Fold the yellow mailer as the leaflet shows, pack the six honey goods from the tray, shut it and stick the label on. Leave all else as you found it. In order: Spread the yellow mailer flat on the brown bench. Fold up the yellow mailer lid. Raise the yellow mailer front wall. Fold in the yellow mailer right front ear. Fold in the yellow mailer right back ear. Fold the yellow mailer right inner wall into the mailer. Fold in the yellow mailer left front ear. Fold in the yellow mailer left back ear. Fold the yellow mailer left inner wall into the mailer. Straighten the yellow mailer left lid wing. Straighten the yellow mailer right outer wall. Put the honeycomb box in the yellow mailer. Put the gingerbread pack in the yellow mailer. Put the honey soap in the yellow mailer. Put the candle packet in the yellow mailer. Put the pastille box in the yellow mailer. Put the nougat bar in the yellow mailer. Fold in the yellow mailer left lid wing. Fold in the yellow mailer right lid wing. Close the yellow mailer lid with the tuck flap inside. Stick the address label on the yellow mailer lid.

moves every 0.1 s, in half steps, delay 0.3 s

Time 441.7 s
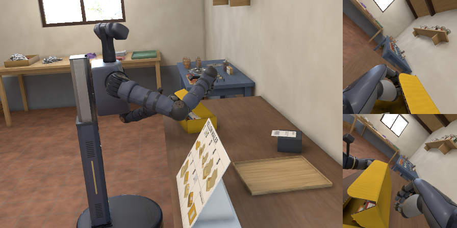C518 R539632744499596529495471595003t515537624i521555626m504556626r488556622l472559610e504622647 L511648790597502523523502403000t514458624i524445625m506446625r490457556l478458551e415677801

R485514504 L503504499
R490510502
R495508502
R498504499
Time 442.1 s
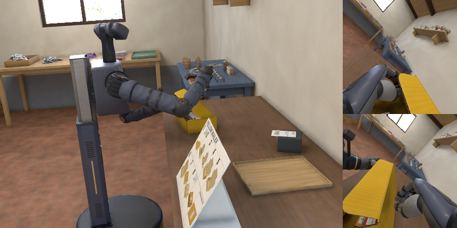C518 R533637749499597524492476597003t515537624i521555626m504556626r488556622l472559610e504623649 L511648790597503523523502403000t514458624i524445625m506446625r490457556l478458551e415677801

hold
hold
hold
Lt499484493i499507497m499509495
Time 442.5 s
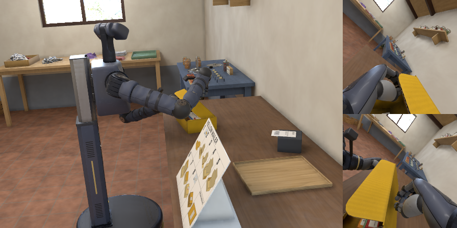C518 R532638749499597524492476597003t515537624i521555626m504556626r488556622l472559610e504624648 L511648790597503523523502403000t514458624i524446625m506446625r490457556l478458551e415677801

Lt500499500i500501500m500501500
Lt500501500i500498500m500499500
Lt499502500i500497500m500497500
L503502499t499503499i500496499m500496499
Lt499509500i500493500m500492500r500501502l500501501
Rt500500501 Lt500516500i499486500m500486500r500504504l501502505
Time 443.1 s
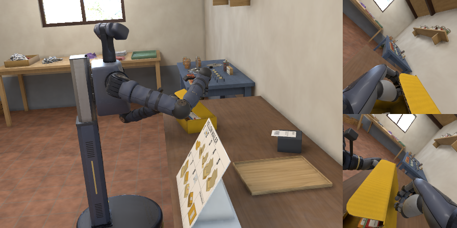C518 R532638749499597524492476597003t515537624i521555626m504556626r488556622l472559610e504624648 L512648789597503523523502403001t515460625i524443625m506445626r490457556l478458551e415677801

L497500501t501513500i499489500r500501505l500501504
Lt501508500i500494500m500493500r500501503l501502504
Li500499500r500499504l501501504
Ll501501504
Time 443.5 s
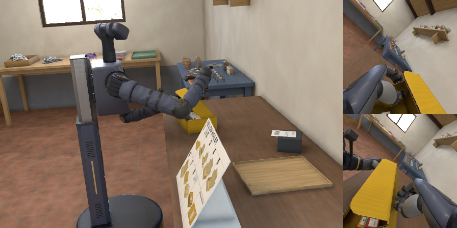C518 R533637749499597524492476597003t514538624i521555626m504556626r488556622l472559610e504624649 L512649789597503523523502403023t514471624i524433625m506434625r490459559l478460553e415677801

Rt501499500 Lr500499503
Lr500500502e512496512
Rt502499500 Ll500500501e528488534
Lr500501501e538480545
